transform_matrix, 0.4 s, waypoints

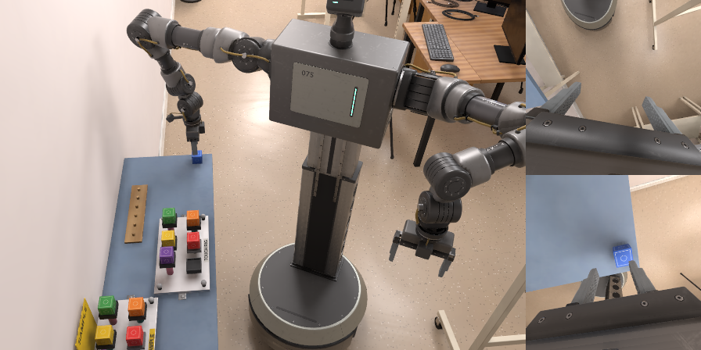R 15 -528 97, -1 0 -100, -89 -46 1, 54. L 464 351 372, 0 0 -100, 0 100 0, 110. Base. Camera 1271 253 1359, -67 -26 -70, -38 93 2
right matrix: 0.460 -0.888 -0.007 0.015 -0.888 -0.460 -0.001 -0.528 -0.002 0.006 -1.000 0.097; gripper: 0.054
left matrix: -1.000 0.000 0.001 0.464 0.000 1.000 0.000 0.351 -0.001 0.000 -1.000 0.372; gripper: 0.110
base: 0.000 0.000 0.000

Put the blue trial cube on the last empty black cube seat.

right matrix: 0.459 -0.888 -0.004 -0.007 -0.888 -0.459 -0.002 -0.539 -0.001 0.005 -1.000 0.070
left matrix: -1.000 0.000 0.000 0.465 0.000 1.000 0.000 0.351 0.000 0.000 -1.000 0.371
